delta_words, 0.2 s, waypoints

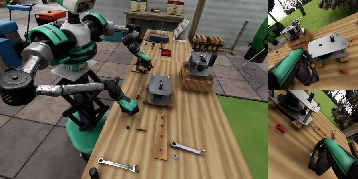R 5 580 511, 0 100 0, 99 0 -15, 7, tips 18 31 107, 18 61 107, 6 45 63, -10 43 56, -22 42 51. L 86 459 769, 1 98 -21, -100 0 -4, 14, tips 18 -26 107, 17 -66 108, 6 -45 63, -10 -43 56, -22 -41 51. Base. Camera 1447, 3 62 78, 100 -5 0

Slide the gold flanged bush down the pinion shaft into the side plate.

R right 0 close 7t501505497i501494497m500500500r500499500l500500500 L right 19 up 20 near 26 cw 5 close 14t500496498i500506498m500500500r500500500l501501501 B500500500
